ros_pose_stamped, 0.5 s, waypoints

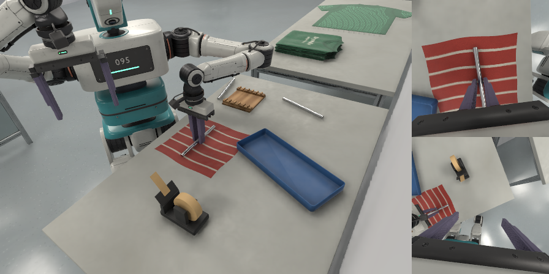R 424 -120 306, 0 0 -100, 0 -100 0, 128. L 328 187 16, 0 -1 -100, -84 -54 1, 19. Base. Camera 1087 -17 659, -74 23 -63, 35 93 -8
right_pose: {position: {x: 0.4237, y: -0.1197, z: 0.3055}, orientation: {x: -1.000, y: 0.000, z: 0.000, w: 0.000}}
right_gripper: {position: 0.1280}
left_pose: {position: {x: 0.3279, y: 0.1868, z: 0.0163}, orientation: {x: 0.878, y: -0.478, z: 0.000, w: 0.003}}
left_gripper: {position: 0.0192}
base: {forward: 0.0000, left: 0.0000, turn_left: 0.000}

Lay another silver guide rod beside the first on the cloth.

right_pose: {position: {x: 0.4234, y: -0.1198, z: 0.3055}, orientation: {x: -1.000, y: 0.000, z: 0.000, w: 0.000}}
left_pose: {position: {x: 0.3278, y: 0.1868, z: 0.0223}, orientation: {x: 0.878, y: -0.478, z: 0.001, w: 0.003}}
base: {forward: -0.0001, left: 0.0000, turn_left: 0.000}
